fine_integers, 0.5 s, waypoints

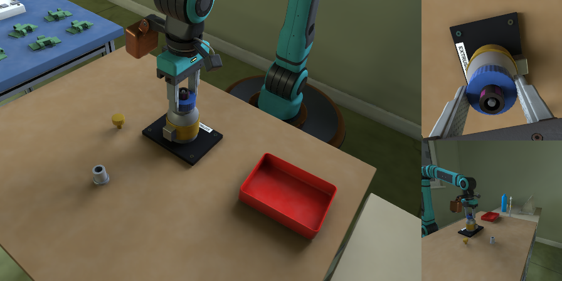R 700 1 120, 0 0 -100, 100 3 0, 55. Camera 1126 356 563, -59 -38 -72, -60 80 7
70000,81,11986,-21894,-22475,-46,5489

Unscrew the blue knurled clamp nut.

70029,50,11989,-4699,-31059,-98,4482
